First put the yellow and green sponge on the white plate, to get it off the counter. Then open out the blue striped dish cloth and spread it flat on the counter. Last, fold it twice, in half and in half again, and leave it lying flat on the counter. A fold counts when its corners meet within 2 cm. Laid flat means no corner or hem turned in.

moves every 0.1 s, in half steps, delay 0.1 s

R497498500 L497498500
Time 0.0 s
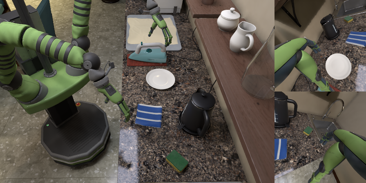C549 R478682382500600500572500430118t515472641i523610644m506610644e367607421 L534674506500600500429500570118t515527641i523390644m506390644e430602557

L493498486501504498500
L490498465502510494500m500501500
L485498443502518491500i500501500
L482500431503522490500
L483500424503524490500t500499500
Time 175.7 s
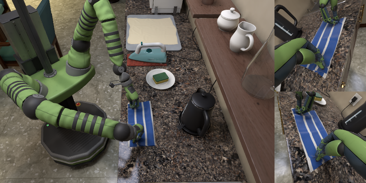C549 R499741375496600496569505573000t514536646i523548643m506550643e395668376 L494741433496600503427495568000t514462645i522458643m506455644e453609504

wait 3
R499496502t501513498 L502498501t502487499i499505498
R500496503t501505500i499498499m500499500 Lt502493500i500501499m500502499
Rt501497500i500503500m500502500 L503498500t501505501i501492501m500494500
Rt501495500i500504500 L501498498t501503500i501494501m500497500
R499496502t500491500i500507500m500505500 L501498498t500509500i501491501m500493500
L501498498t500508500i500493500m500494500
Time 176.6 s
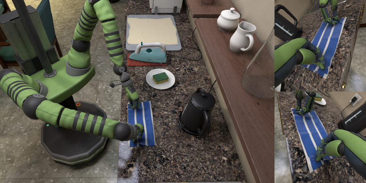C549 R500741375496600496568505573002t515534646i523550643m506551643e396668377 L494741433496600503427495568000t515465646i523452643m506452644e453609503

R497496503t500495501i500503501m500503501
Rt500497500 L500496500t500502500i499499500m500499500
R497494503t500499500 L498484499500502500500t500506500i500495500m500495500
R499490502t500499500i500501500m500501500 L498474499500506500500t500503500i500498500m500497500
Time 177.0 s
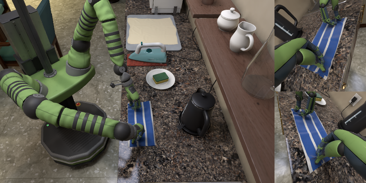C549 R500741375496600496569505573014t515527647i523555644m506555644e396667377 L495741433496600503427495568010t515471646i523446644m506446644e453609503

R497486500t500499500 L496474499500512500500t500507500i500494500m500494500
R497484500t500498500i500503500m500502500 L496484499498520499500t500503500i500498500m500498500
R499484502i500502500 L496492499498526499500t500507500i500494500m500495500
R499484502t500498500i500502500m500502500 L495498496498530499500t500503500i500498500m500498500
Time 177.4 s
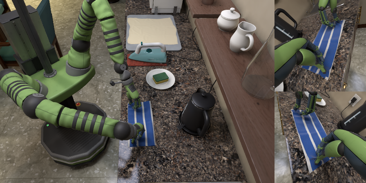C549 R499739375496600496569505573016t515526646i523556644m506556644e395667377 L495737432497600503431495572020t515476646i523441644m506441644e450607504

R500486503501500498500t500494500i500505500m500505500 L494498495498530499500t500507500i500494500m500494500
R502486504t500497500i500502500m500502500 L494500492498530499500t500503500i500498500m500498500
R505488507503498497500t500493500i500506500m500506500 L494500492498530499500t500506500i500494500m500494500
R506490508t500498500i500502500m500502500 L495500491498528499500t500503500i500498500m500498500
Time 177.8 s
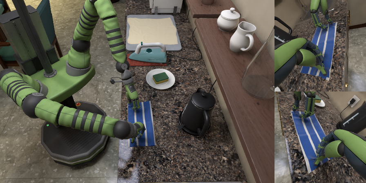C549 R500737376497600496569505573024t515522647i523561644m506561644e395666377 L494737431498600503443496582031t515482647i523436644m506436644e453608507

R508492509t500493500i500507500m500507500 L495498491498526499500t500505500i500495500m500495500
R506492508501500498500t500493500i500506500m500506500 L495498491498522499500
R505494507 L495498493498516499500
Rm500503500
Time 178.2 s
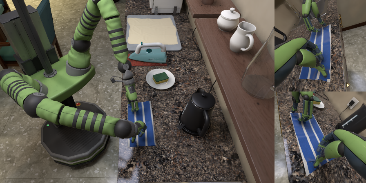C549 R501736377498600497568503573037t515515647i523567644m506567644e396666378 L494738430499600503456497590041t515487647i523431644m506431644e456610509

hold
hold
hold
R500502497501512498500 L497500503500502500500
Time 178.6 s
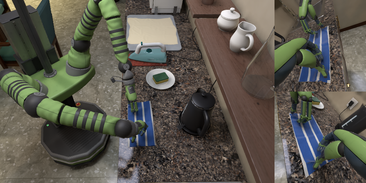C549 R502736377498600498568503573043t515512647i523569644m506570644e397667378 L494738429500600502460498591042t515488647i523430644m506430644e458610509

R504506493501522498500 L497502503500504500500
R505510488501532498500 L497504503500506500500
R507512488501534498500 L497506503500506500500
R507512488501536498500 L497506503500506500500
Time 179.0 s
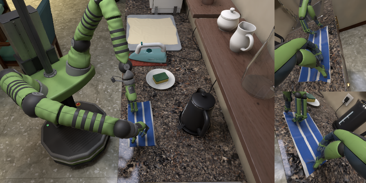C549 R503737376498600498576502565043t515512647i523569644m506570644e395665377 L493738429500600502462498592042t515488647i523430644m506430644e458610510

R507512488501534498500 L498506506500506500500
R507510495500526500500 L496506505500506500500
R507510501 L496506507500506500500
R509510508 L496506505
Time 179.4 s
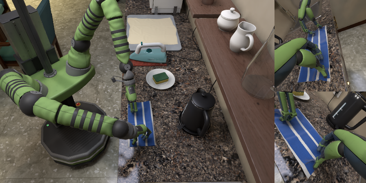C549 R504739374498600499586502551043t515512647i523569644m506570644e394663377 L493739430500600503465497594042t515488647i523430644m506430644e461611511

R508510509 L497506503
R505508507 L497506500
R501506506 L499506502
R500504503 L497506500
